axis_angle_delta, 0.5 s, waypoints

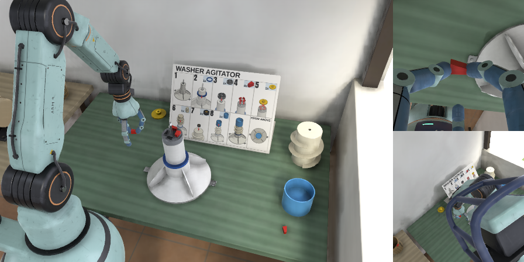R 392 4 146, -6 -5 -100, -28 -96 7, 48, tips 0 -18 146, 14 10 147, -53 30 146. Base. Camera -355 -545 976, 67 27 -69, 31 -95 -7

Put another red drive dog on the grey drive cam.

position: -2.9 -6.3 10.4; rotation: -0.12 0.07 0.99 35.4; gripper: 3.3; thumb: 0.0 0.6 -0.2; index: -0.6 -0.9 -0.4; middle: -0.1 0.1 0.0
base: 0.0 0.0 0.0
